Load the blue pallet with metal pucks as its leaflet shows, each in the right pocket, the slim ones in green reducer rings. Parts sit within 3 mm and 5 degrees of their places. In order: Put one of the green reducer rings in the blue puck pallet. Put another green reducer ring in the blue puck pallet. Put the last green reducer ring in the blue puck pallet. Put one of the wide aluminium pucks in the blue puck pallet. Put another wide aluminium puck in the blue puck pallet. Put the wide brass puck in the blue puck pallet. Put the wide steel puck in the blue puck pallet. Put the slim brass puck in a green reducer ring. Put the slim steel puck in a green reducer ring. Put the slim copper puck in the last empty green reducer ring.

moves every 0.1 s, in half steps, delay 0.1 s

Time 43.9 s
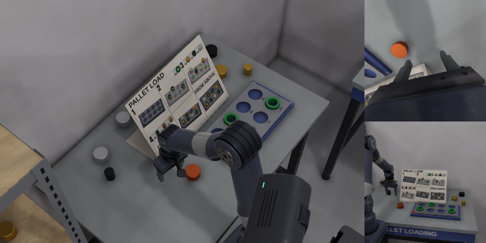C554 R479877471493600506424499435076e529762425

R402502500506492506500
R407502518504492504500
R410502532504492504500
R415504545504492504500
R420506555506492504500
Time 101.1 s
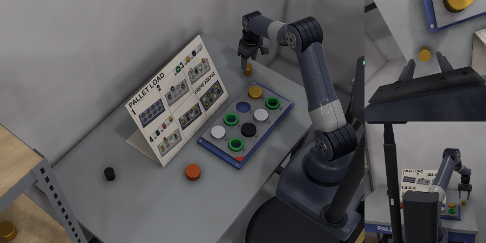C554 R560886604500600500436500424058e591782540

hold
hold
R502506500
R502516500
R502522500
R502524500
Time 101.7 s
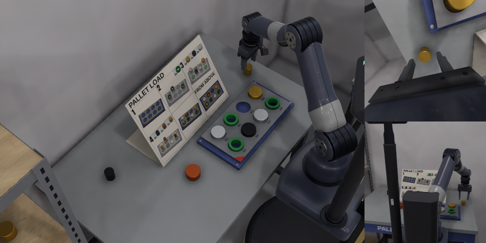C554 R560888604500600500436500424058e591783540

R504520500
R504516500
hold
R500502498
R500498498500500500460
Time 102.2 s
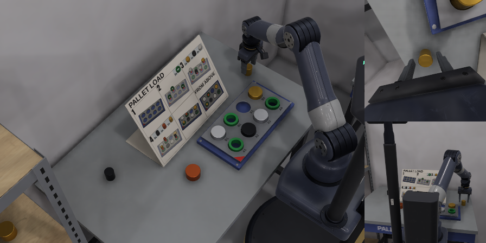C554 R561893604500600500435500424058e590785543

hold
hold
hold
hold
hold
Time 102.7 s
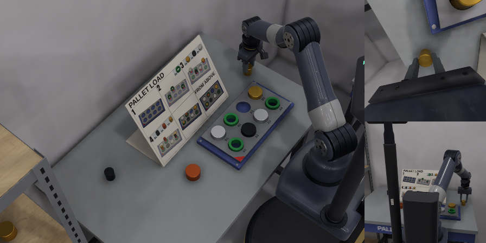C554 R560893604500600500435500424035e590785542

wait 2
R502488498
R502474498
R500454498
R500440496
R503430482502498500500
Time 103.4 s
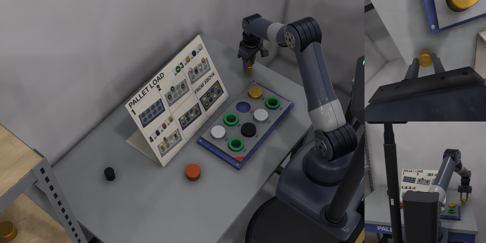C554 R560889604500600500435500424035e591783541

R506432462
R510448435500496500500
R511468415
R510482402498496500500
R510490400500494500500
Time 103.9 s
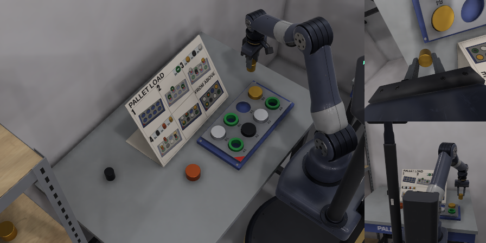C554 R562874591500600500437500422035e596771527

R510494400500494500500
R508492400498494500500
R502494400498494500500
R494496403500494500500
R484496405500494500500
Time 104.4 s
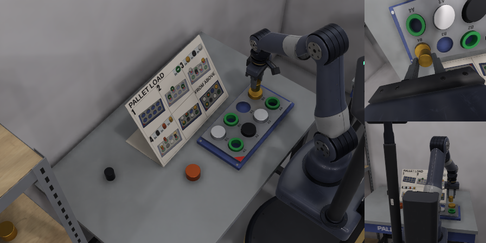C554 R564873563500600500442500419035e601762509

R474496406498494500500
R466496410498494500500
R462498411500494500500
R459498413500494502500
R457498413
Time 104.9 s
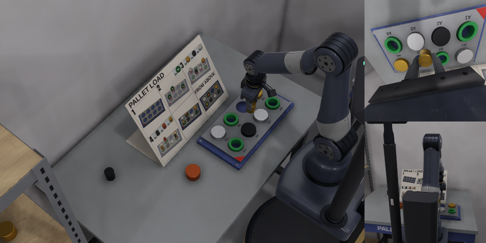C554 R556873538501600501446501416035e604758496

R459498417498496500500
R463500423
R466502432
R472504442500498500500
R479510455
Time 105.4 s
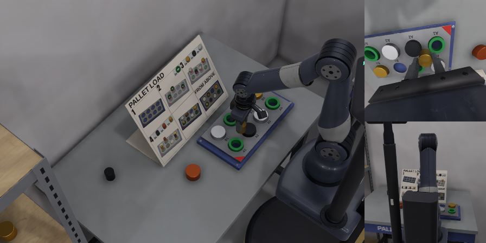C554 R545873516501600501449501414035e602758490

R484516467
R491520483498500502500
R496518496
R500510500
hold
